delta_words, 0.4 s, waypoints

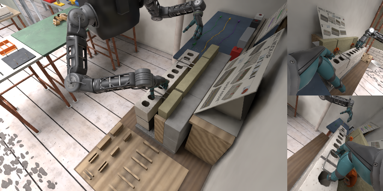R 37 698 593, 9 100 -2, 61 -3 79, 72, tips 16 4 125, 21 93 126, 4 90 125, -12 88 121. L 280 632 1045, -61 70 -37, -44 9 89, 96, tips 15 12 123, 21 -106 124, 4 -106 125, -13 -107 122. Base. Camera 1672, -5 78 63, 100 6 0

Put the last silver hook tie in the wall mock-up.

R right 0 tipaway 0 open 2t500498500i500502500m500502500r500502500 L right 1 away 1t500500500i500500500m500500500 B500500500
